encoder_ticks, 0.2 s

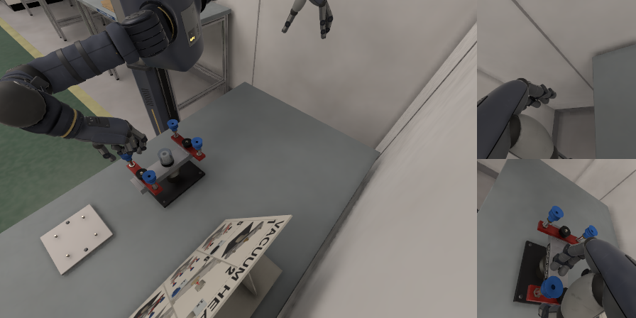R joints 106 139 -82 108 120 -99 -67, 137 -548 157, 0 0 -100, 73 69 0, 47, tips 15 15 124, 23 78 126, 7 78 125, -10 40 66, -22 39 60. L joints 111 4 -79 85 -107 98 -102, 523 -84 313, 0 0 -100, -100 0 0, 96, tips 15 12 123, 21 -106 124, 4 -106 125, -13 -107 122, -28 -104 102. Torso joints 622. Base. Camera 487 -830 587, -12 61 -78, 97 23 3
3250,3633,1121,3280,3416,918,1290,47,15,15,124,23,78,126,7,78,125,-10,40,66,-22,39,60,3315,2093,1153,3012,834,3168,888,96,15,12,123,21,-106,124,4,-106,125,-13,-107,122,-28,-104,102,622,0,0,2048

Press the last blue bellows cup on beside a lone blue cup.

3236,3621,1156,3272,3436,901,1307,53,15,12,124,23,82,126,7,82,125,-10,40,65,-21,40,59,3315,2093,1153,3013,834,3168,889,96,15,12,123,21,-106,124,4,-106,125,-13,-107,122,-28,-104,102,622,0,0,2048
